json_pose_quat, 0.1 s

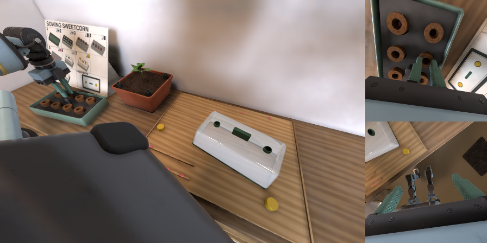R 339 -137 271, 0 0 -100, 0 -100 0, 110. L 168 766 64, 0 1 -100, 86 51 0, 18. Base. Head 46 48. Camera 193 57 411, 47 48 -74, 72 -70 0
{"right": {"position": [0.339, -0.137, 0.271], "rotation": [0.000, 1.000, 0.000, 0.000], "gripper": 0.110}, "left": {"position": [0.168, 0.766, 0.064], "rotation": [0.001, -0.496, -0.869, -0.002], "gripper": 0.018}, "base": [0.000, 0.000, 0.000], "head": [0.798, 0.831]}

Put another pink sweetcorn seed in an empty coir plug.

{}
